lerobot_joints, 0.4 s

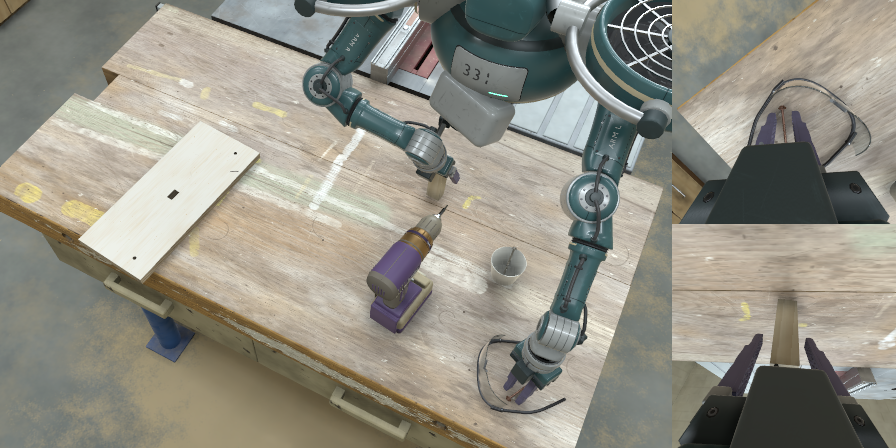R joints 35 30 -94 112 -117 81 -90, 48 -70 75, -50 5 -87, -9 -100 0, 62. L joints 54 13 -82 9 90 -49 -36, 421 251 17, 12 -6 -99, -47 -88 0, 22. Torso joints 778. Camera 994 187 1300, -49 -27 -83, -47 88 -1
{"right_j1.pos": 34.8, "right_j2.pos": 29.8, "right_j3.pos": -94.4, "right_j4.pos": 112.4, "right_j5.pos": -116.8, "right_j6.pos": 80.6, "right_j7.pos": -90.1, "right_grip.pos": 77, "left_j1.pos": 54.0, "left_j2.pos": 12.7, "left_j3.pos": -82.1, "left_j4.pos": 9.2, "left_j5.pos": 90.3, "left_j6.pos": -48.7, "left_j7.pos": -35.9, "left_grip.pos": 28, "t1.pos": 778.1}

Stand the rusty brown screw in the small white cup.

{"right_j1.pos": 34.8, "right_j2.pos": 30.2, "right_j3.pos": -94.0, "right_j4.pos": 112.7, "right_j5.pos": -116.4, "right_j6.pos": 80.3, "right_j7.pos": -90.2, "right_grip.pos": 77, "left_j1.pos": 54.0, "left_j2.pos": 9.6, "left_j3.pos": -79.8, "left_j4.pos": 1.7, "left_j5.pos": 93.4, "left_j6.pos": -47.5, "left_j7.pos": -42.8, "left_grip.pos": 28, "t1.pos": 776.2}
